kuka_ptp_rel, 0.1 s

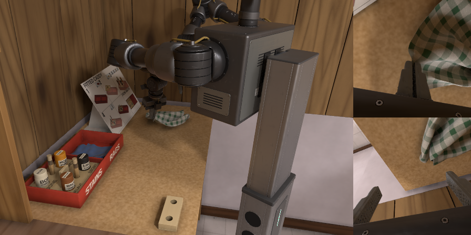R joints 111 9 -128 130 -73 -3 91, 417 -223 192, 15 -36 -92, 92 39 0, 110. L joints 85 -6 -112 81 -60 -17 -20, 534 -55 80, 28 -12 -95, -29 -96 4, 2. Torso joints 861. Base. Camera -386 879 683, 57 -70 -42, -77 -64 3

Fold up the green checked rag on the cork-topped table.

R: PTP_REL {A1 -0.12, A2 0.10, A3 -0.07, A4 -0.55, A5 0.06, A6 0.09, A7 -0.63}
L: PTP_REL {A1 -0.11, A2 -0.06, A3 -0.08, A4 -0.59, A5 0.20, A6 0.31, A7 -0.47}
L: GRIP(1.9)
SET_base({forward -12.1, left -0.2, turn_left 2.12})
